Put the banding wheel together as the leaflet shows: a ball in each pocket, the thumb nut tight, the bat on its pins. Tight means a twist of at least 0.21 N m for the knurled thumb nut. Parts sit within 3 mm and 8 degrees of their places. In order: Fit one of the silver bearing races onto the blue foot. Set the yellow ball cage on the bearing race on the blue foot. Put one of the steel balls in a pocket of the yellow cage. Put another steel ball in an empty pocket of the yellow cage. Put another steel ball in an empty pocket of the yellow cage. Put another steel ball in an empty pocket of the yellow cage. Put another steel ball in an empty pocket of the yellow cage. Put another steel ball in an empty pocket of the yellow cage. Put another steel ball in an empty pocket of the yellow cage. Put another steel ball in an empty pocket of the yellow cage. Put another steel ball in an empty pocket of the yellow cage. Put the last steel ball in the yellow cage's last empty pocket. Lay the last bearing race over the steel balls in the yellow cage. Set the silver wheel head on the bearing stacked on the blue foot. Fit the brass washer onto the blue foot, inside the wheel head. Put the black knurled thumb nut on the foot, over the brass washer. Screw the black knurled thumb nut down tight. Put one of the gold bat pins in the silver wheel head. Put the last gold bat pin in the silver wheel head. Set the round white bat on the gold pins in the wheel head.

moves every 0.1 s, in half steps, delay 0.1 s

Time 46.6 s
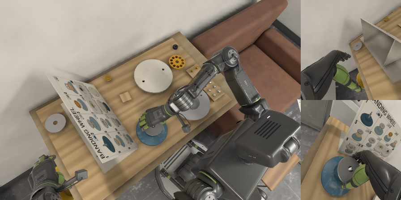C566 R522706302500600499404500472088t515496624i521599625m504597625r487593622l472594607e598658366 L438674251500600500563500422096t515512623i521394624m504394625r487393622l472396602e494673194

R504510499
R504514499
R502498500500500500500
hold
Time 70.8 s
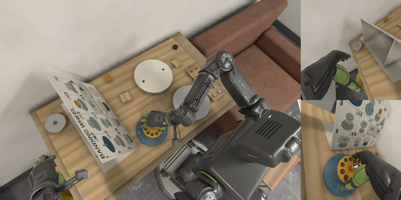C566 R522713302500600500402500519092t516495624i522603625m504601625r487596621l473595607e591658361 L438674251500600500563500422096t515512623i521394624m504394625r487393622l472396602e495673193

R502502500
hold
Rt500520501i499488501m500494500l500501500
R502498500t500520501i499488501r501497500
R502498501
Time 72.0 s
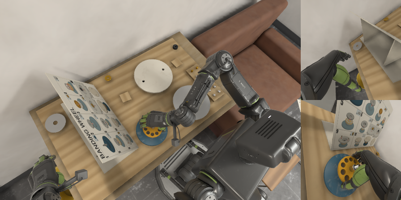C566 R522714302500600500402501519091t516496624i522602624m504601625r486596621l473594607e591658361 L438674251500600500563500422096t515512623i521394624m504394625r487393622l472396602e495673193

Rt500499500i500501500m500501500r500502500l500503499
Rt499497500i500500501m500503500r501504500l500504498
Rt499493499i499504500m500505500r501508500l500507497
Rt499493499m500505500l500506497
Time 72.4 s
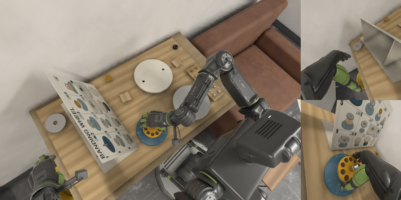C566 R522713302500600500402500519096t516491623i522605624m504604625r487601621l472599605e591658361 L438674251500600500563500422096t515512623i521394624m504394625r487393622l472396602e495673193

Rt499496499m500503500r501505500
Rt499500500i499499500m500501500r500503500l500502499
Rm500499500
Ri500499500
hold
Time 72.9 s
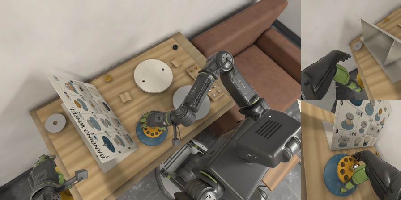C566 R522713302500600500402500519096t515487623i521606624m504606625r487607621l472604602e591658361 L438674251500600500563500422096t515512623i521394624m504394625r487393622l472396602e495673193

hold
hold
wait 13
R502490500
R502478500
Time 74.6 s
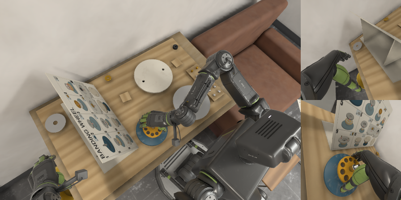C566 R522713302500600500402500519096t515487623i521606624m504606625r487607621l472604602e591658361 L438674251500600500563500422096t515512623i521394624m504394625r487393622l472396602e495673193

R502470501
R502468501
R504456501
R502438500
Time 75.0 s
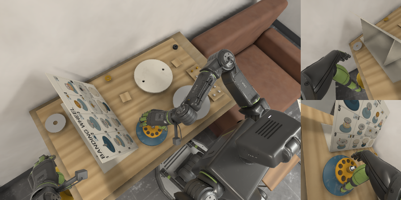C566 R522707302500600500402500519096t515487623i521606624m504606625r487607621l472604602e592655360 L438674251500600500563500422096t515512623i521394624m504394625r487393622l472396602e495673193

R502438500
R504454499
R504472499
hold
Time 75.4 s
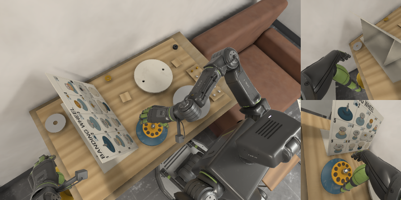C566 R522695302500600500402500519096t515487623i521606624m504606625r487607621l472604602e594651359 L438674251500600500563500422096t515512623i521394624m504394625r487393622l472396602e495673193

hold
hold
hold
B499503497
B496511488
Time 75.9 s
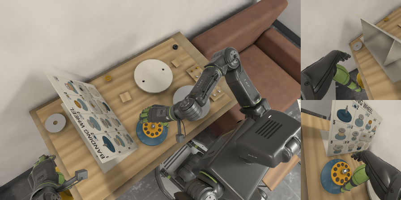C566 R522695302500600500402500519096t515487623i521606624m504606625r487607621l472604602e594651359 L438674251500600500563500422096t515512623i521394624m504394625r487393622l472396602e494673193

B493521476
B490531465
R499498496 B487540456
B485546448
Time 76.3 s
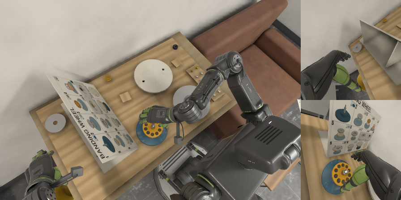C566 R520695298500600500404500529096t515487623i521606624m504606625r487607621l472604602e597651348 L431674257500600500555500416096t515512623i521394624m504394625r487393622l472396602e482673193

B484551442
B484554440
B484555439
B484553441
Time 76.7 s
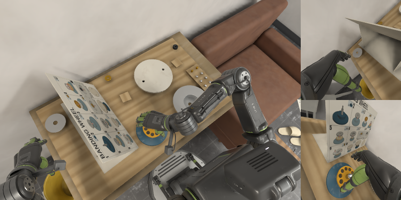C566 R517695293500600500410500544096t515487623i521606624m504606625r487607621l472604602e600651328 L422674267500600500541500409096t515512623i521394624m504394625r487393622l472396602e459673197

B485549445
B487543451
B489536459
B491527469
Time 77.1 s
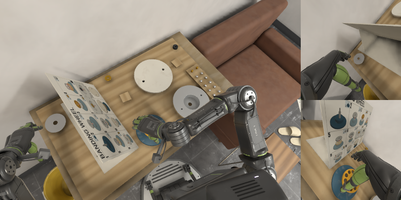C566 R512695289500600500418500558096t515487623i521606624m504606625r487607621l472604602e601651311 L414674278500600500525500403096t515512623i521394624m504394625r487393622l472396602e440673203

B494517481
B497507492
hold
hold
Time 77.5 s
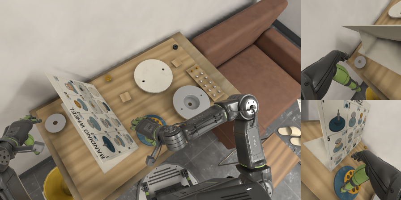C566 R510695288500600500421500562096t515487623i521606624m504606625r487607621l472604602e601651307 L412674282500600500520500402096t515512623i521394624m504394625r487393622l472396602e436673205

hold
hold
hold
hold
